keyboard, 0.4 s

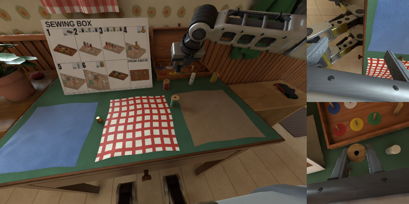R 119 223 450, -4 82 57, 100 0 7, 30. L -352 216 22, 37 93 -3, 10 0 100, 110. Base. Head -8 46. Camera 1109, 0 72 69, 100 0 0

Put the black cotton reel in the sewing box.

R> d21 f7 w66 e1 x3
